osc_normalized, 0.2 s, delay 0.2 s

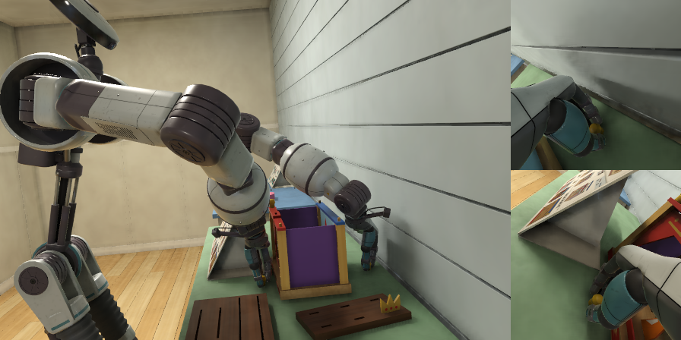R 509 -19 783, 7 -2 -100, 26 97 0, 19, tips 22 38 153, 30 78 154, 5 76 155. L 854 17 784, -8 -5 -100, -49 -87 8, 17, tips 22 -40 154, 30 -77 155, 6 -76 154. Base. Camera 474 -1225 1252, 4 99 -11, 100 -5 -9

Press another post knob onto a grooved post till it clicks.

[0.000, 0.000, 0.000, 0.000, 0.000, 0.000, 0.84, -0.005, -0.013, 0.001, 0.000, -0.014, 0.001, 0.000, -0.024, 0.001, 0.000, 0.000, 0.000, 0.000, 0.000, 0.000, 0.83, 0.002, -0.034, 0.001, 0.000, 0.036, -0.004, 0.000, -0.015, -0.005, 0.000, 0.000, 0.000]
